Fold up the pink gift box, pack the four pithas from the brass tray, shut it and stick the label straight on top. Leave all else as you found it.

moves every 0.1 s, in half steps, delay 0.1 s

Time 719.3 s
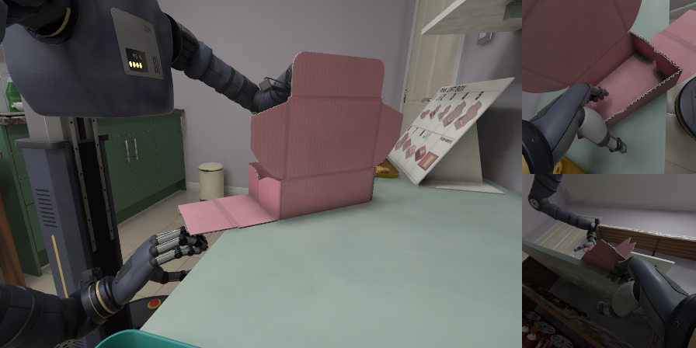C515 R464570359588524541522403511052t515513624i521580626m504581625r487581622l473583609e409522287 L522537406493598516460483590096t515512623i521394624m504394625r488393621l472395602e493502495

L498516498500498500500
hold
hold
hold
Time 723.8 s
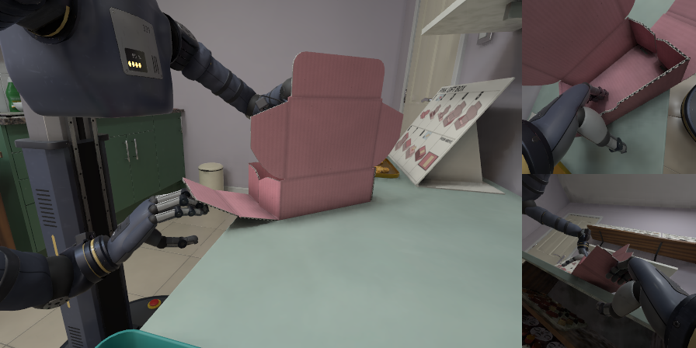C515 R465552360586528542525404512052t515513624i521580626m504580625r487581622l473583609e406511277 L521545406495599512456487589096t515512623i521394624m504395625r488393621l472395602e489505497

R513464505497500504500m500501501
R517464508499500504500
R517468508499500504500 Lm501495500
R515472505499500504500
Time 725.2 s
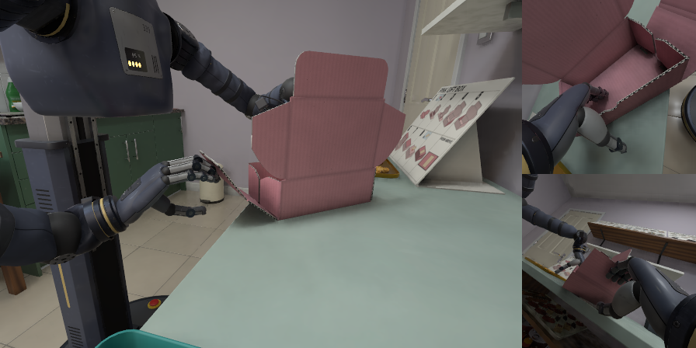C515 R469539362585534541530406514052t515513624i521580626m503581625r487581622l473583609e405504273 L521545406495599512456487589096t515512623i521394624m504394625r488393621l472395602e489505497

Lm500493500
hold
Lm501493500
Rm501500501
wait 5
Re482502500 Lm501492500
Re462506504
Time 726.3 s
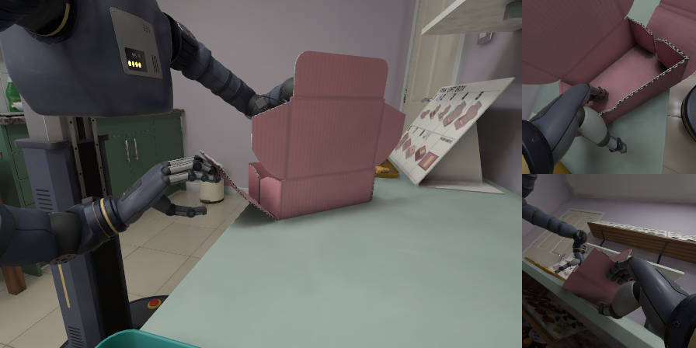C515 R470539362585533541530406514052t515513624i521580626m504581626r487581622l473583609e405504273 L521545406495599512456487589096t515512623i521394624m504394625r488393621l472395602e489505497

Rm499500500e456508507
Re455508509
Re457508510
Re457508512 Lm500492499
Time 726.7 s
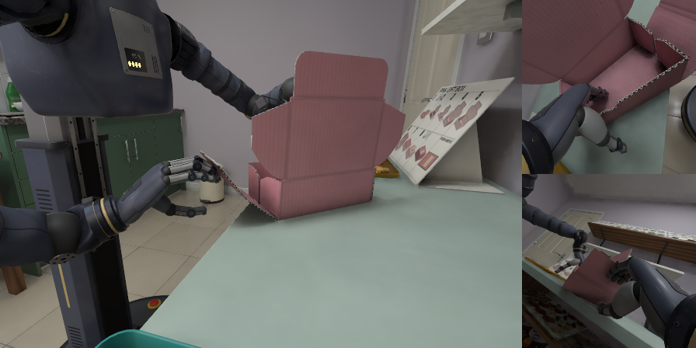C515 R470539362585534541530406514052t515513624i521580626m504580626r487581622l473583609e397506275 L521545406495599512456487589096t515512623i521394624m504394626r488393621l472395602e489505497

Re456508513
Re456508515
Re455508519
Re455510521
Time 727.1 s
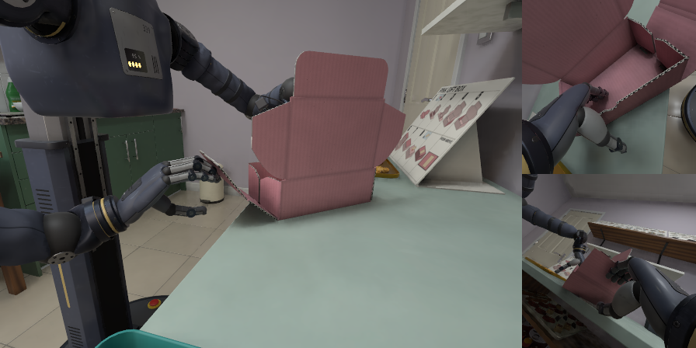C515 R470539362585534541530406514052t515513624i521580626m504580626r487581622l473583609e387508278 L521545406495599512456487589096t515512623i521394624m504394625r488393621l472395602e489505497

Re456510524
Rm501501499e456510526
Re455510530
Re455512532
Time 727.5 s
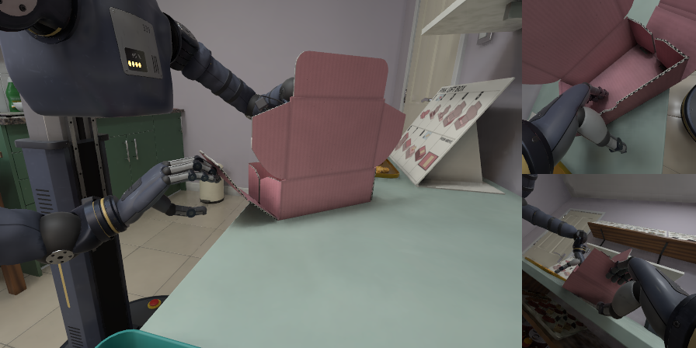C515 R470539362585534541531406514052t515513624i521580626m504580625r487581622l473583609e378510283 L521545406495599512456487589096t515512623i521394624m504394625r488393621l472395602e489505497

Rm500502500e456512534
Re458510536
R508496502498500502500m500502501e472508527
R513490505497500504500
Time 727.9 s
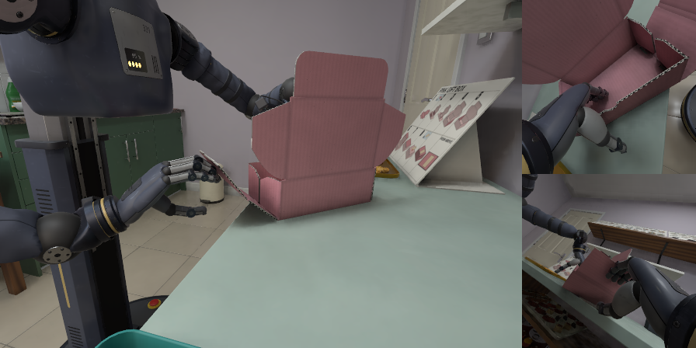C515 R470539362585534541531406515052t515513624i521580626m504580625r487581622l473583609e369512291 L521545406495599512456487589096t515512623i521394624m504393625r488393621l472395602e489505497

R523482509499500504500
R531476510499500506500
R532474511497500505500
R532476513497500505500m499500500
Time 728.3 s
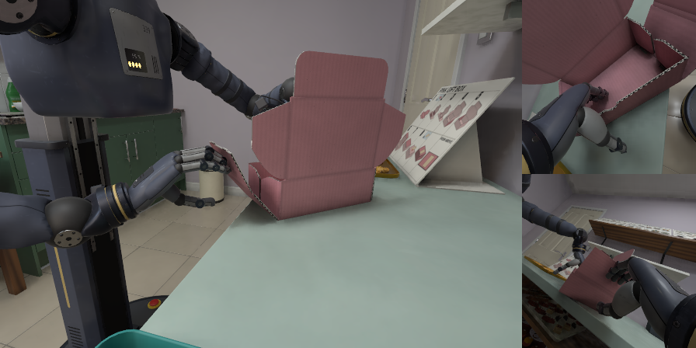C515 R474535364583538540534407516052t515513624i521580626m504581625r487581622l473583609e368514293 L521545406495599512456487589096t515512623i521394624m504393625r488393621l472395602e489505497

R532478513499500506500
R534482513499500506500m499500500
R538486516497500505500 Lm501493500
R539488518497500505500
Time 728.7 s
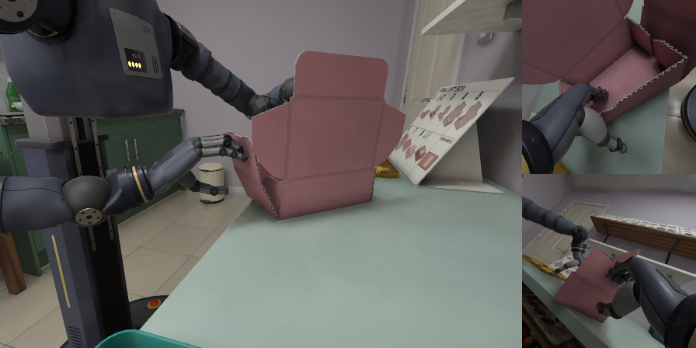C515 R481530367582541540537409518052t515513624i521580625m504581625r487581622l473583609e369519297 L521545406495599512456487589096t515512623i521394624m504393625r488393621l472395602e489505497

R539492518499500506500m501499500
R539494518499500506500i500501500
R540498516497500505500
R538502516494500509500
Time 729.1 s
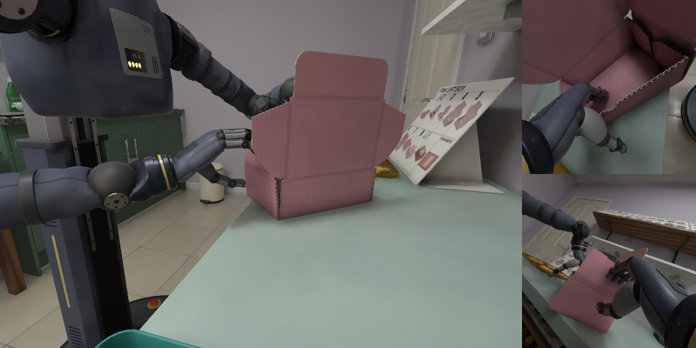C515 R489528371580545539541411519052t515513624i521580625m504580625r487581622l473583609e373527306 L521545406495599512456487589096t515512623i521394624m504394625r488393621l472395602e489505497

R536508515493500513500
R534510513493500515500
R530510512492500519500i500502500
R525510509490500520500i500501500m499503501
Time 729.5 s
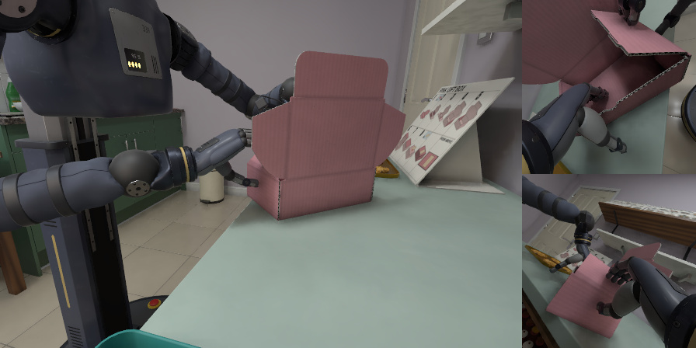C515 R496530374575554537549416524051t515513624i521580625m504578625r487581622l473583609e376534316 L521545406495599512455487589096t515512623i521394624m504393625r488393621l472395602e489505497

R517510506490500520500i500499500
R512508502490500520500i500499500
R510508502490500520500
R509510504492500521500
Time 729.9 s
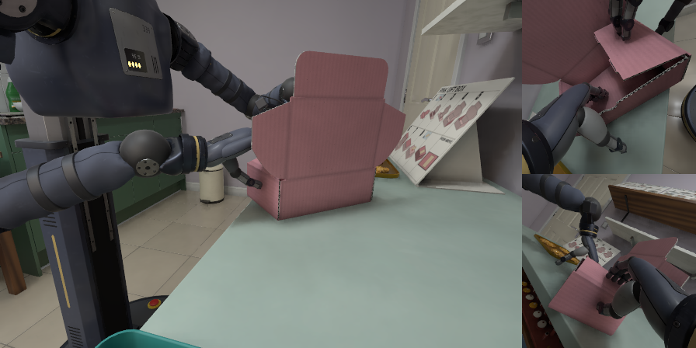C515 R498531375566568532561426530052t515513624i521580625m504581625r487581622l473583609e379539330 L521545406495599512456487589096t515512623i521394624m504393625r488393621l472395602e489505497

R510510502492500521500e529512518
R510508502490500520500t499500500e537510497
R510510502490500520500e541510488
R510510502490500520500e546510485
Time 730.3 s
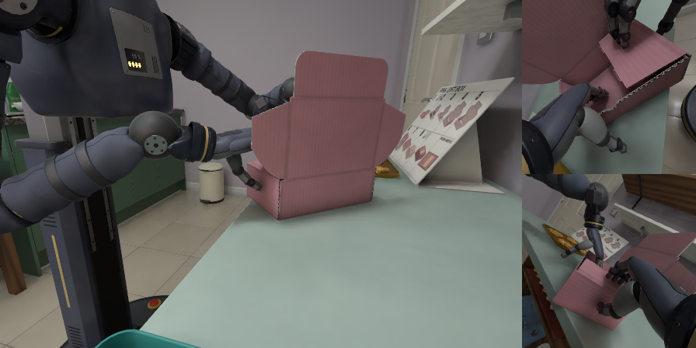C515 R499533376556579527571438534053t515513624i521580625m503581625r487581622l473583609e385541334 L521545406495599512456487589096t515512623i521394624m504393625r488393621l472395602e489505497

R510510502490500520500m501499500e549508481
R510510502492500521500
R510512502492500519500t501500500e544506497
R508512502492500517500e540504492
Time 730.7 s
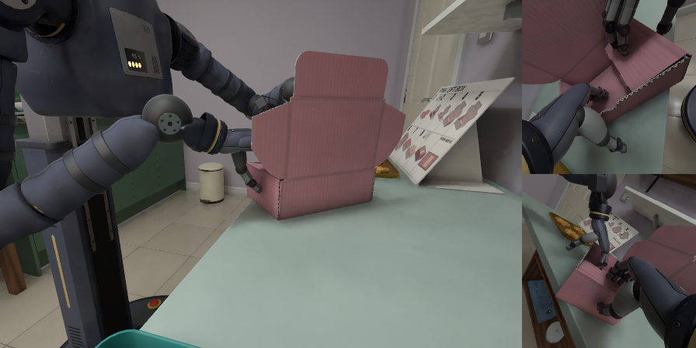C515 R500535376543588521579452538052t514513624i521580625m504581625r487581622l473583609e394543331 L521545406495599512456487589096t515512623i521394624m504394625r488393621l472395602e489505497

R506510499493500513500e535502487
R506506499496500509500e528500485
R506504499497500505500
Rm500499500
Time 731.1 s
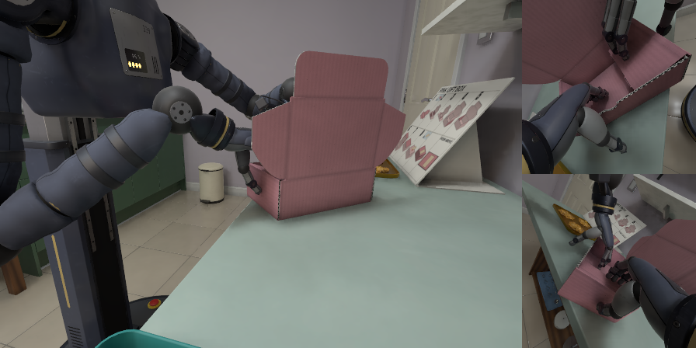C515 R500537376536592517583460540053t515513624i521580625m504581625r487581622l473583609e402544329 L521545406495599512456487589096t515512623i521394624m504393625r488393621l472395602e489505497

Lm500493500
Rm499499500
hold
hold
Rt499501500
hold
hold
Rm500498500
hold
Ri499500500
Lm500494499
hold
Rm501498500
hold
Ri501500500 Lm501494500
Rt500501501
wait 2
Lm501494501
hold
Rt500502499m499498500
hold
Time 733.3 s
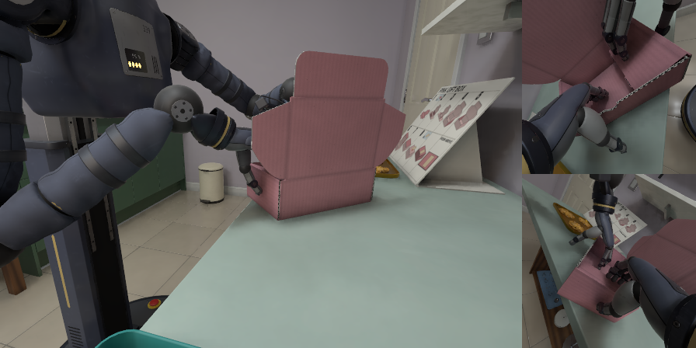C515 R500537376536592517583461540052t515513625i521581625m504581626r487581622l473583609e403544329 L521545406495599512456487589096t515512623i521394624m504394626r488393621l472395602e489505497

Ri500499500 Lm500494500
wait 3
Rm500498499
R502504498500500502500t501509499i500496500m500497499r500494500l500494500
R502506498499500506500t501508500
R504508499496500509500l500495500
R504508501496500511500t500506500i500495500m500496500r500497500l500497500
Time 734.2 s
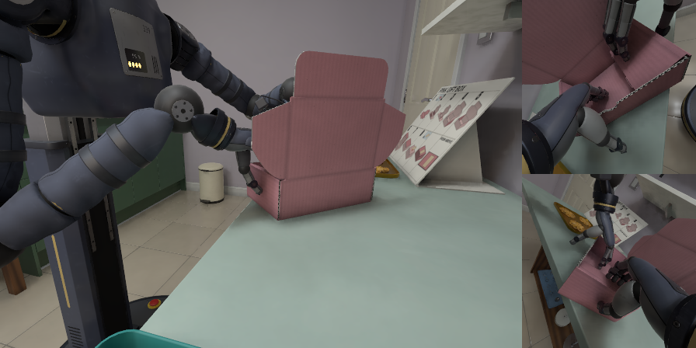C515 R500537376534593516583462540049t515516624i521579625m504580625r487577622l473578609e403544329 L521545406495599512456487589096t515512623i521394624m504394626r488393621l472395602e489505497

R504510501496500511500t500506499r500499500 Lm501494499
R506512499496500511500t500506499i500495499m500497500r500499500l500498500e524498491
R506510499496500509500r500498500
R504508499
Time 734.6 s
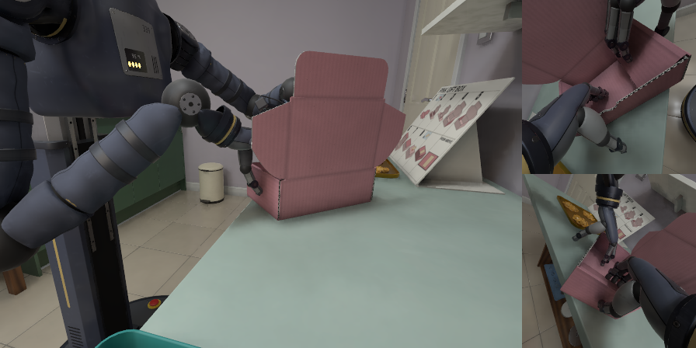C515 R500539376527595513586470542044t515518624i521577625m504577625r487575622l473575609e408544329 L521545406495599512456487589096t515512623i521394624m504393625r488393621l472395602e489505497

Rt500505500
hold
hold
Lm501494501
R504506499500500502500
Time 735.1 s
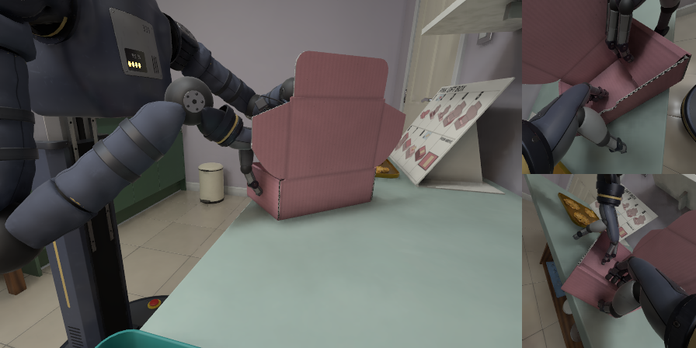C515 R500539376525596512586472542042t515518624i521576625m504576625r487574622l473575609e409543328 L521545406495599512456487589096t515512623i521394624m504393625r488393621l472395602e489505497

R502508498497500505500 Lm501495501
R500508498496500507500r500498499
R498508498496500509500t501506499i500496500m500497500l500497500
R496510497496500511500
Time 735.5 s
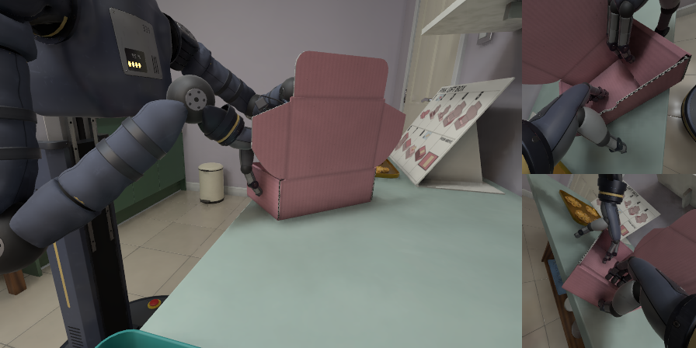C515 R499539376522597510587475542041t515520624i521576625m504576625r487574622l473575609e411543328 L521545406495599512456487589096t515512623i521394624m504394626r488393621l472395602e489505497

R497510495496500511500i500495500m500496500
R497508495496500509500t500503500l500498500
R498506498497500505500t500503500l500498500
Rt500503500i500497500m500498500l500498500
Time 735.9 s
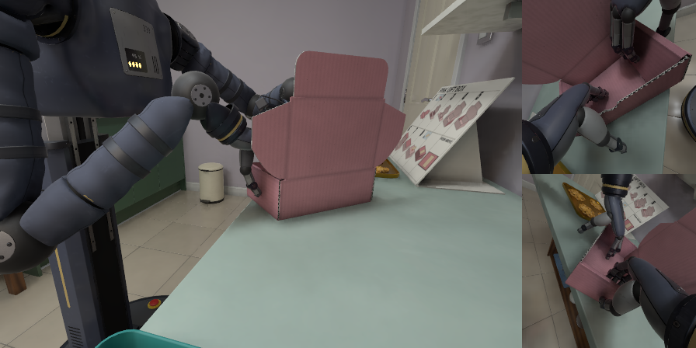C515 R498541375515599507589483543033t516525623i521573625m504573625r487572621l473572609e414543329 L521545406495599512456487589096t515512623i521394624m504394626r488393621l472395602e489505497

Rt500504500i500496500m500497500l500498500 Lm500494499
Rt500505499i500495499l500498500
Rt500506499i500494499m500496499l500498500
R502502498t500507498i499494499m500496499l500498500
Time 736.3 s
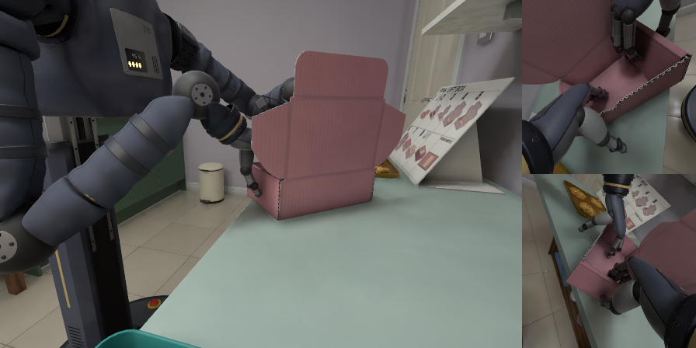C515 R498541375514599507589484543028t516528624i521571625m504571625r487572621l473569609e414543329 L521545406495599512456487589096t515512623i521394624m504394625r488393621l472395602e489505497

Rt501508498i499494499m500496499l500498500
Rt501509498i500494499m500496500
Rt501510498i500493499r500499500
Rt501512497i500493499m501496499l500499500 Lm500494501
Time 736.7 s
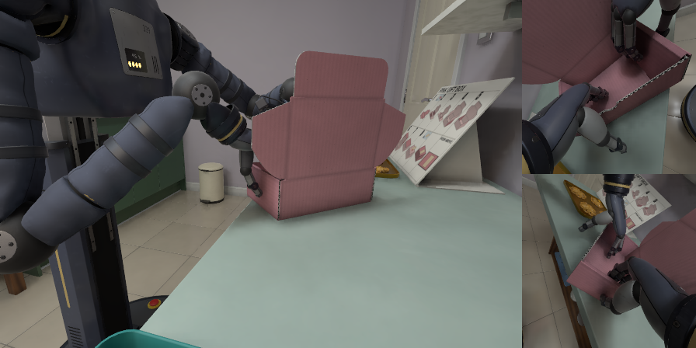C515 R498541375514599507589484543024t516530623i521568625m504569625r487572621l473567609e414543329 L521545406495599512456487589096t515512623i521394624m504393625r488393621l472395602e489505497

Rt501513497i500493499m501496499l500498500
Rt501515496i500493498m500496499r500499500l500497500 L500518502m501494501
Rt501516495i500492498m500496499 Lm501494500
Rt501517495i499491498m500495499r500499500l500498500
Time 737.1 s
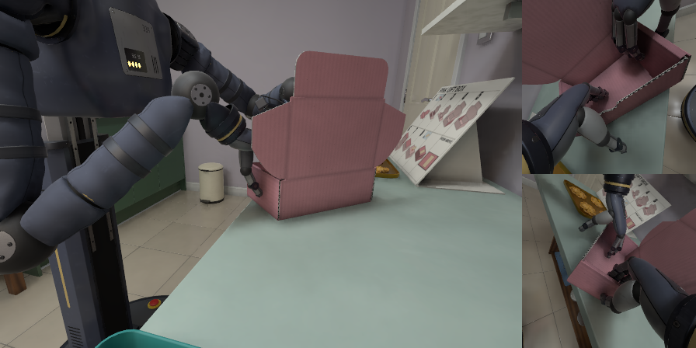C515 R497541375514599507589484543019t516531623i521565625m504566625r487571621l473564609e414543329 L521545406495599512456487589096t515512623i521394624m504394626r488393621l472395602e489505497

Rt501519494r500499500
Rt502520493i499490497m500495499r500498500l500499500
Rt502521492i500489496m500494498l500499500
Rt502522492i500488496r500498500
Rt502523491r500498500
Rt502524491m500494498
Rt503525490i500487496m500493498r500498500
Rt503526490r500498500
Rt503527489i499486496r500498500
Rt503528488r500498500
Rt503529487i499485495m501492497r500497500
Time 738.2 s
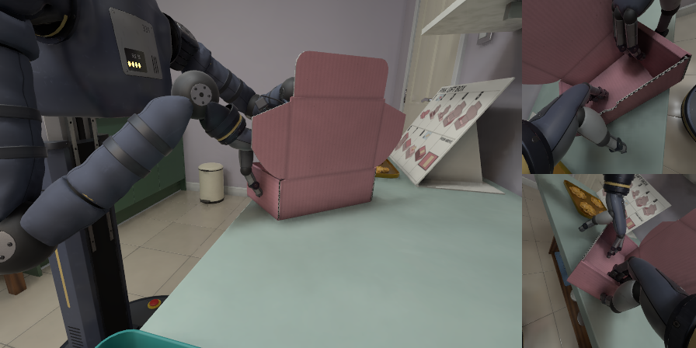C515 R497541375514599507589484543018t516532623i521564625m504565625r487565621l473563609e414543329 L521545406495599512456487589096t515512623i521394624m504393625r488393621l472395602e489505497

hold
Rt503531486i500484494r500497499
Lm501495499
Rt504533485i499483494m500491497r501497499
hold
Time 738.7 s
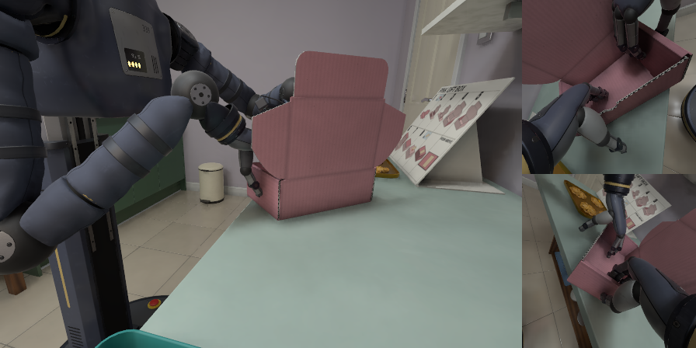C515 R497541375514599507589484543016t516532623i522564625m504564625r487564621l473563609e414543329 L521545406495599512456487589096t515512623i521394624m504393625r488393621l472395602e489505497

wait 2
R506500499503500496500
R504500499506500491500 Lm501495501
R504498501506500489500
R504498501506500489500 Lm501496501
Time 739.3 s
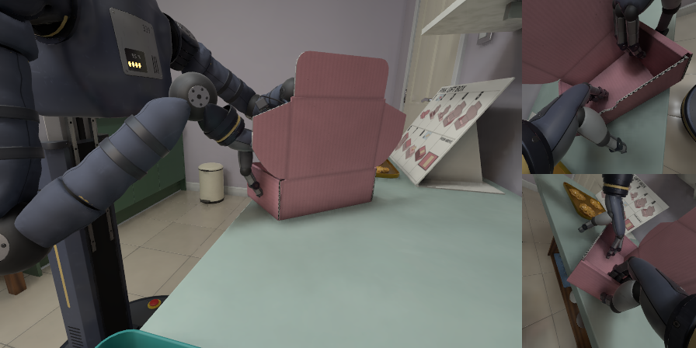C515 R497541375517598508588481543016t516533623i521563625m504564625r488564621l473563609e411543328 L521545406495599512456487589096t515512623i521394624m504393624r488393621l472395602e489505497

R504496501507500487500t504533484l500498500
R504496501507500487500
hold
hold
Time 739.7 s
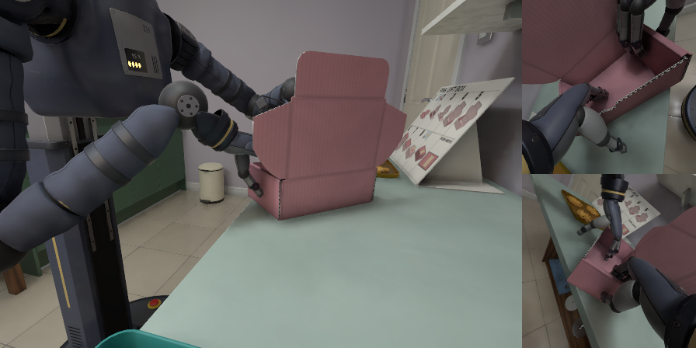C515 R497541375524596512586473542013t516534623i521562625m504563625r488563621l472563609e406543326 L521545406495599512455487589096t515512623i521394624m503393625r488393621l472395602e489505497

hold
Rt504530486i499486495r500498500l501498499 Lm502497501
hold
hold
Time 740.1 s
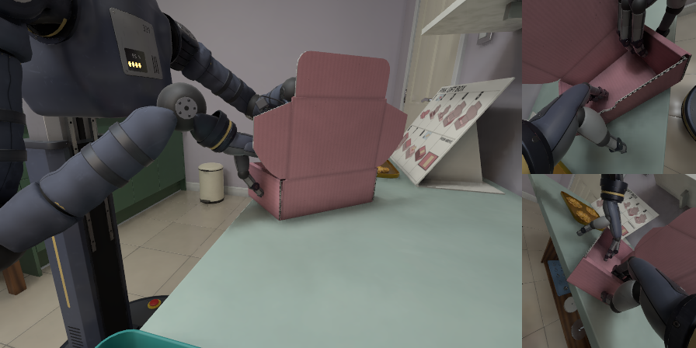C515 R497541375525596512586472542012t516535623i521561625m504562625r488563621l472562609e405543326 L521545406495599512455487588096t515512623i521394624m503392625r488393621l472395602e489505497

Rt504530485i500487495r500497499 Lm502498501
Rm500495497 Lm503498501
hold
hold
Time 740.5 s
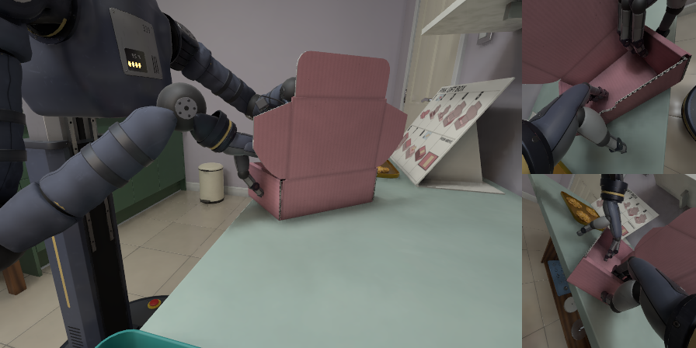C515 R497541375525596512586472542011t516535623i521561624m504561624r488562621l473562609e405543326 L521545406496599512455487588096t515512623i521394624m503393625r488393621l472395602e489505497

Lm503498501
hold
hold
Lm503499501
